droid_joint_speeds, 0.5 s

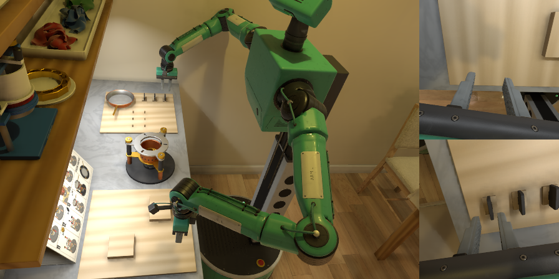R joints 48 81 -75 105 77 -66 -64, 447 -512 88, -1 1 -100, 100 0 -1, 26. L joints 31 72 -52 115 67 -80 30, 445 407 101, 0 1 -100, -17 -99 -1, 42. Torso joints 801. Base. Camera 562 965 1015, -21 -73 -65, -98 15 14

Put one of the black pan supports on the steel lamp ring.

[-0.02, -0.06, -0.08, -0.08, -0.04, 0.10, 0.00, 0.77, -0.01, -0.01, -0.01, -0.01, -0.01, 0.01, 0.00, 0.62, 0.008, 0.000, 0.000, 0.000]
